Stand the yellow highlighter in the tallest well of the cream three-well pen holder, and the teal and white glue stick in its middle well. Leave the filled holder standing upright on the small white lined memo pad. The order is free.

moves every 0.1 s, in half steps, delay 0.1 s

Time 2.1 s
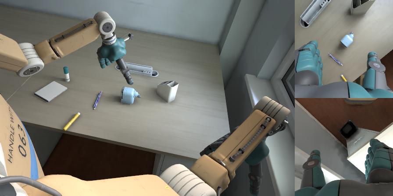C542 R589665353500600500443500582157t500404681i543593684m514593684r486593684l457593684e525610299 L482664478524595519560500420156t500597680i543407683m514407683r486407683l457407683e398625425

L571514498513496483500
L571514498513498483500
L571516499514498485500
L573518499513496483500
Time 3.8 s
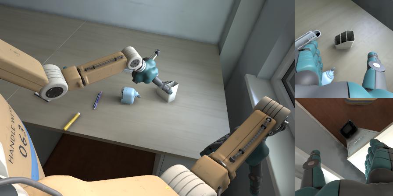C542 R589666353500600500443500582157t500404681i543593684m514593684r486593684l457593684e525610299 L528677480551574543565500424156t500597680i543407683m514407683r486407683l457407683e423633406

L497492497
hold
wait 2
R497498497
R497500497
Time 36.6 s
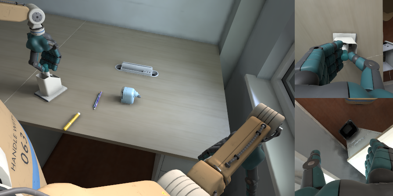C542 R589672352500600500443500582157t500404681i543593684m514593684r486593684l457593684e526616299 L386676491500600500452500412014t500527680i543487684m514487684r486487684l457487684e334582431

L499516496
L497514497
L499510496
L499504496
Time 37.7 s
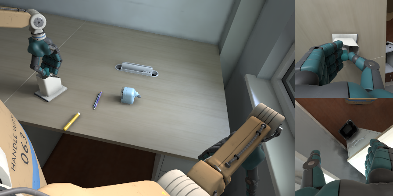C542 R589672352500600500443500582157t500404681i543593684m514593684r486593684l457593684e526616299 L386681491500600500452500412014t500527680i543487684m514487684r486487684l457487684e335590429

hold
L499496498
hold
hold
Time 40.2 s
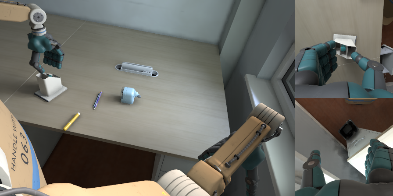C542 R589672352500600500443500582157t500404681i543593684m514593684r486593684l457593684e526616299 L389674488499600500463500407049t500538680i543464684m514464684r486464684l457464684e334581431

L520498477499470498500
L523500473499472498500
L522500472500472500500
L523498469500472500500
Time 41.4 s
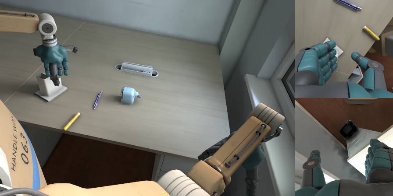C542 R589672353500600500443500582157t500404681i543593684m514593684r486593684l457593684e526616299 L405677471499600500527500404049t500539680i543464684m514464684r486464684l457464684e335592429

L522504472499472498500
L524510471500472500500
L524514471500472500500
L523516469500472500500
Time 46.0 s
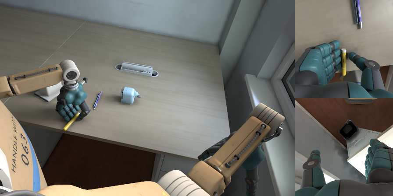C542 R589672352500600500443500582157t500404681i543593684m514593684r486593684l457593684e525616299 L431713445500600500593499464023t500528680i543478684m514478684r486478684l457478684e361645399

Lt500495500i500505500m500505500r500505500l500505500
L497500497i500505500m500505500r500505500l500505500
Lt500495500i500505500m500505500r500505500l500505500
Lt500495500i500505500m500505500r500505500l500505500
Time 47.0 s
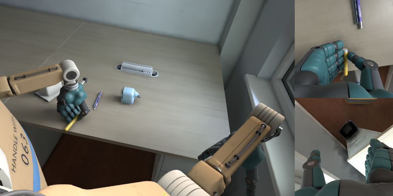C542 R589672353500600500443500582157t500404681i543593684m514593684r486593684l457593684e525616299 L431713445501600500593499464010t500523680i543488684m514488684r486488684l457488684e360645399

hold
Lt500495499m500502499r500502499l500502499
L497498499
L497496499
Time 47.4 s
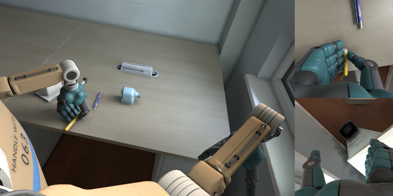C542 R589672353500600500443500582157t500404681i543593684m514593684r486593684l457593684e525616299 L431713445500600500593500464009t500523680i543488684m514488684r486488684l457488684e361645399

L497492499
L498488501
L498482501
L500480500
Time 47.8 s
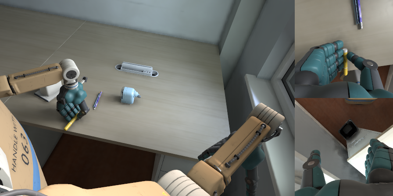C542 R589672353500600500443500582157t500404681i543593684m514593684r486593684l457593684e526616299 L430711445500600500593500464009t500523680i543488684m514488684r486488684l457488684e360644400

L500482500
L500484500
L498488501
hold
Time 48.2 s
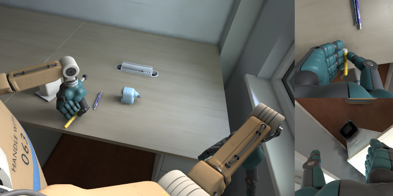C542 R589672353500600500443500582157t500404681i543593684m514593684r486593684l457593684e526616299 L430708446500600500593500464009t500523680i543488684m514488684r486488684l457488684e359643402

hold
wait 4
L501498497
hold
L499496498
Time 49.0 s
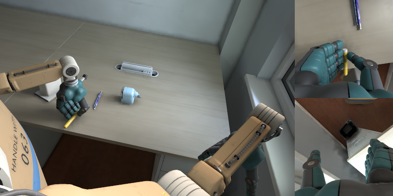C542 R589672352500600500443500582157t500404681i543593684m514593684r486593684l457593684e526616299 L430709446500600500593500464009t500523680i543488684m514488684r486488684l457488684e359643402

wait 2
L497492503501502496500
L492486509501504491500
L487482513503506489500
L484478516506508485500
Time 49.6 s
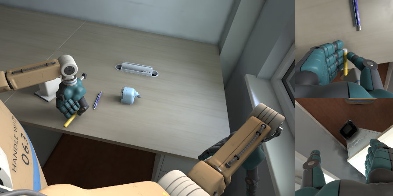C542 R589672353500600500443500582157t500404681i543593684m514593684r486593684l457593684e525616299 L430708447503600500593497463009t500523680i543488684m514488684r486488684l457488684e356641403

L480476517506508481500
L477474518506508481500
L476476516506506481500
L478476516508506480500
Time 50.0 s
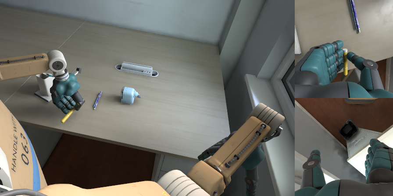C542 R589672352500600500443500582157t500404681i543593684m514593684r486593684l457593684e526616299 L425703452517598505589486456009t500523680i543488684m514488684r486488684l457488684e340628408

L479476513509506482500
L478474511509504482500
L478474509509504482500
L478474509511504484500
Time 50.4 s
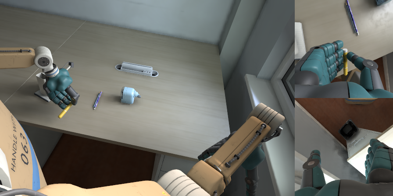C542 R589672353500600500443500582157t500404681i543593684m514593684r486593684l457593684e526616299 L422699455529595509585479452009t500523680i543488684m514488684r486488684l457488684e331618410

L478476509511502484500
L480478509510502484500
L480478509511502484500
L480476509511502484500
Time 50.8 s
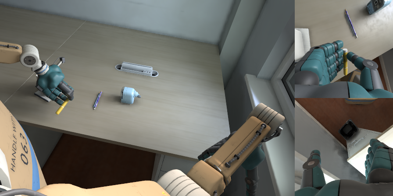C542 R589672352500600500443500582157t500404681i543593684m514593684r486593684l457593684e526616299 L417693458542589516580471448009t500523680i543488684m514488684r486488684l457488684e321600411

L479474507511502484500
L480474509514502485500
L480476509514502485500
L480474509513502483500
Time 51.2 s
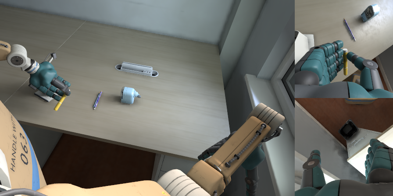C542 R589672353500600500443500582157t500404681i543593684m514593684r486593684l457593684e526616299 L413689461553582523576467443009t500523680i543488684m514488684r486488684l457488684e316588411

L480470509515502482500
L479470507516502484500
L479470507516504484500
L480468509516504484500
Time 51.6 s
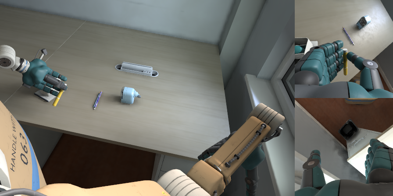C542 R589672353500600500443500582157t500404681i543593684m514593684r486593684l457593684e526616299 L409684463562573530571464439009t500523680i543488684m514488684r486488684l457488684e314581410

L480464509516502484500
L479462507518502484500
L479462507520502485500
L477464508518502485500
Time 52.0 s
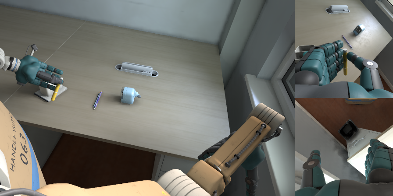C542 R589672353500600500443500582157t500404681i543593684m514593684r486593684l457593684e526616299 L404676467572559537564465432009t500523680i543488684m514488684r486488684l457488684e312574409

L477464508518502485500
L475462508520504485500
L472462509520502485500
L472464509521502487500
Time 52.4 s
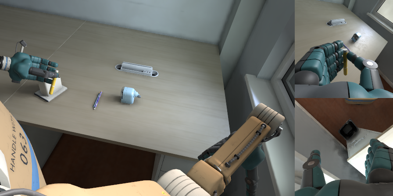C542 R589672352500600500443500582157t500404681i543593684m514593684r486593684l457593684e526616299 L399669469579545542558468425009t500523680i543488684m514488684r486488684l457488684e311572407

L467466509523502488500
L466466511523500488500
L465468509523498488500
L467470509523498488500
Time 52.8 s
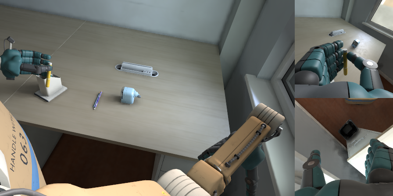C542 R589672352500600500443500582157t500404681i543593684m514593684r486593684l457593684e526616299 L393662472582532547555475420009t500523680i543488684m514488684r486488684l457488684e309572404

L468474511524498490500
L465478516527496491500
L463484516525492492500
L465490516523490492500
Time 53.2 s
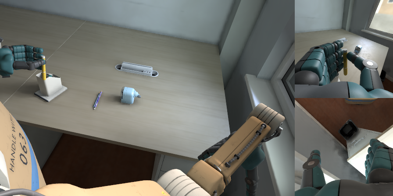C542 R589672352500600500443500582157t500404681i543593684m514593684r486593684l457593684e526616299 L384657476583515554556488418009t500523680i543488684m514488684r486488684l457488684e306580397

L469496515521490493500
L473500515520490496500
L480504511516490497500
L487504506509492497500
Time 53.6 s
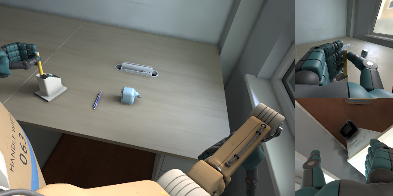C542 R589672352500600500443500582157t500404681i543593684m514593684r486593684l457593684e526616299 L378657480579503561561498421009t500523680i543488684m514488684r486488684l457488684e306590392

L494500502504496499500
L497498499
hold
hold
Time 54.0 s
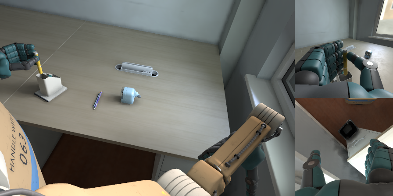C542 R589672352500600500443500582157t500404681i543593684m514593684r486593684l457593684e526616299 L376658481578500563563500422009t500523680i543488684m514488684r486488684l457488684e306592391

L499500498
L499506498
L499510498
L499514498
L499516498
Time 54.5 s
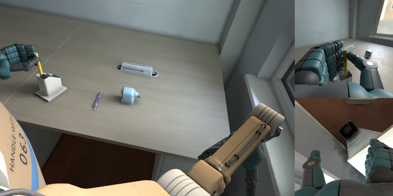C542 R589672352500600500443500582157t500404681i543593684m514593684r486593684l457593684e526616299 L377660481578500563563500422009t500523680i543488684m514488684r486488684l457488684e307596390

L501514497
L499514498
L499516496
L501518497
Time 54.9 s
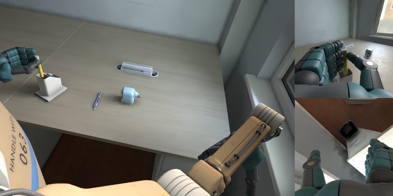C542 R589672352500600500443500582157t500404681i543593684m514593684r486593684l457593684e526616299 L377664481578500563563500422009t500523680i543488684m514488684r486488684l457488684e309601388

L499518498
L499516498
L499516498
L501514497
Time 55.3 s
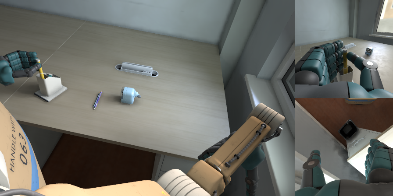C542 R589672352500600500443500582157t500404681i543593684m514593684r486593684l457593684e526616299 L377669481578500563563500422009t500523680i543488684m514488684r486488684l457488684e311606387

L501514497
L499512498
L499508498
hold
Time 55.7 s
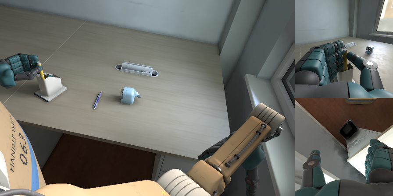C542 R589672352500600500443500582157t500404681i543593684m514593684r486593684l457593684e526616299 L377673481578500563563500422009t500523680i543488684m514488684r486488684l457488684e312610387

hold
hold
Lt500497499i500501500m500501500r500501500l500501500
Lt500499500i500499500m500499500r500499500l500499500
Lt500501500
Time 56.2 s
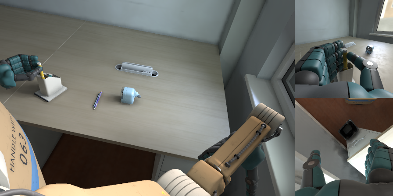C542 R589672352500600500443500582157t500404681i543593684m514593684r486593684l457593684e526616299 L377673481578500563563500422009t500523680i543488684m514488684r486488684l457488684e312610387

Lt500502500i500498500m500498500r500498500l500498500
Lt500503500i500498500m500498500r500498500l500498500
Lt500504500i500497500m500497500r500497500l500497500
Lt500508500i500489500m500489500r500489500l500489500
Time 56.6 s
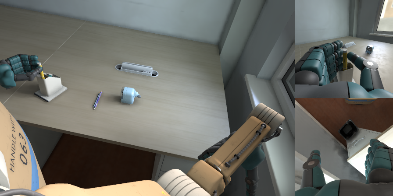C542 R589672352500600500443500582157t500404681i543593684m514593684r486593684l457593684e526616299 L377673481578500563563500422013t500524681i543485684m514485684r486485684l457485684e312610387

Lt500508500i500487500m500487500r500487500l500487500
Lt500505500
Lt500502499i500495499m500495499r500495499l500495499
hold
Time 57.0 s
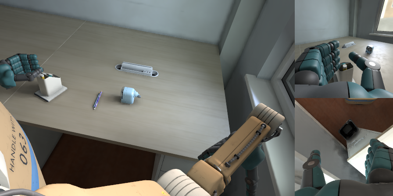C542 R589672352500600500443500582157t500404681i543593684m514593684r486593684l457593684e526616299 L377673481578500563563500422031t500531681i543474684m514474684r486474684l457474684e312610387

hold
hold
hold
hold
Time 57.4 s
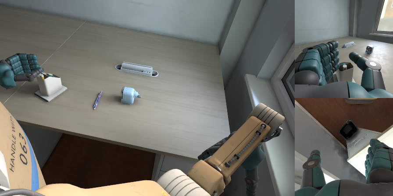C542 R589672352500600500443500582157t500404681i543593684m514593684r486593684l457593684e526616299 L377673481578500563563500422033t500531680i543472683m514472683r486472683l457472683e312610387

hold
hold
L499490498t500507500i500493500m500493500r500493500l500493500
L499482498t500512500i500488500m500488500r500488500l500488500
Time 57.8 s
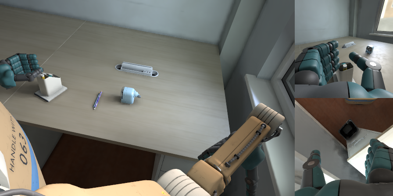C542 R589672352500600500443500582157t500404681i543593684m514593684r486593684l457593684e526616299 L377673481578500563563500422033t500531680i543472683m514472683r486472683l457472683e312610387

L501474497t500517500i500483500m500483500r500483500l500483500
L501468496t500519500i500482500m500482500r500482500l500482500
L499464496t500520500i500482500m500482500r500482500l500482500
L497464499t500521500i500482500m500482500r500482500l500482500
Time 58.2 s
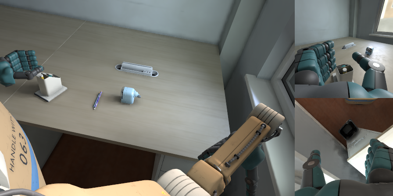C542 R589672352500600500443500582157t500404681i543593684m514593684r486593684l457593684e526616299 L377669481578501563563500422063t500545680i543456683m514456683r486456683l457456683e310605388

L499466498t500521500i500481500m500481500r500481500l500481500
L499466496t500522500i500482500m500482500r500482500l500482500
L499466496t500521500i500485500m500485500r500485500l500485500
L501464496t500520500i500483500m500483500r500483500l500483500
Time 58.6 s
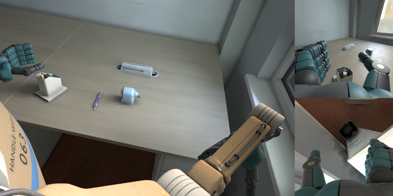C542 R589672352500600500443500582157t500404681i543593684m514593684r486593684l457593684e526616300 L377661482578501563563500422112t500570681i543431684m514431684r486431684l457431684e307595390

L501464497t500519500i500480500m500480500r500480500l500480500
L501466497t500515501i500482500m500482500r500482500l500482500
L501466496
L499464496
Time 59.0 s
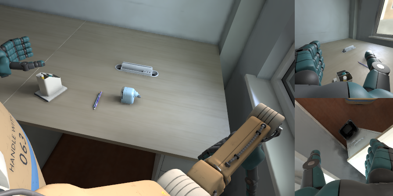C542 R589672352500600500443500582157t500404681i543593684m514593684r486593684l457593684e526616300 L377654482578501563563500422156t500590681i543409684m514409684r486409684l457409684e306586394

L497464497t500505499
L499466498
L501472497
L501480496
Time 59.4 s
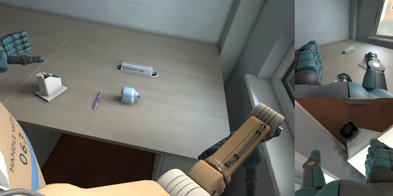C542 R589672352500600500443500582157t500404681i543593684m514593684r486593684l457593684e526616299 L377648482578501563563500422156t500596681i543406684m514406684r486406684l457406684e306579397

L499486496
hold
hold
hold
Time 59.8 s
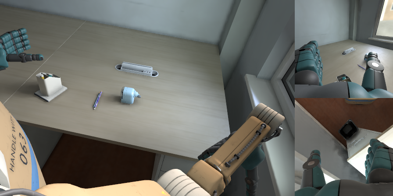C542 R589672353500600500443500582157t500404681i543593684m514593684r486593684l457593684e526616299 L377646481578501563563500422156t500597680i543406684m514406684r486406684l457406684e306576398

hold
hold
hold
hold
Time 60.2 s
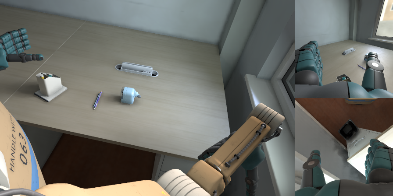C542 R589672352500600500443500582157t500404681i543593684m514593684r486593684l457593684e526616299 L377646481578500563563500422156t500597680i543406684m514406684r486406684l457406684e306576398

hold
hold
hold
hold
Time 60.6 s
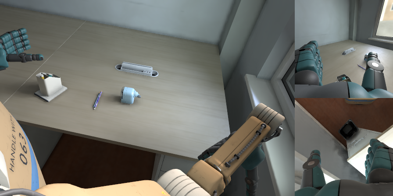C542 R589672352500600500443500582157t500404681i543593684m514593684r486593684l457593684e526616299 L377646481578500563563500422156t500597680i543406684m514406684r486406684l457406684e306576398

hold
hold
hold
hold
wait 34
done
